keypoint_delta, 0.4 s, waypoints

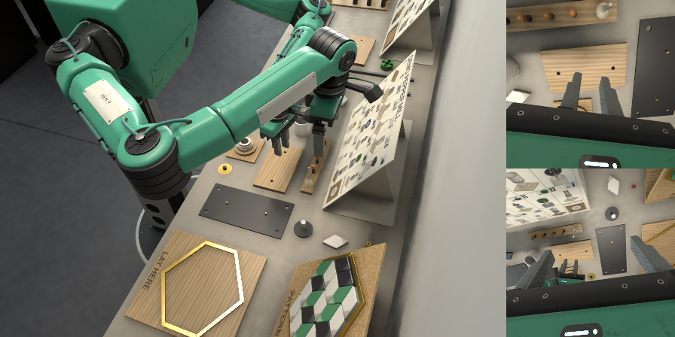R 100 659 641, 0 100 0, -37 0 -93, 110. L -2 862 790, 4 100 -5, -61 -1 -80, 26. Base. Camera 975, -7 77 64, 100 10 0

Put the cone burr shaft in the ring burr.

R442507410499501500499500500 L564481442500500506480499518 B500500500
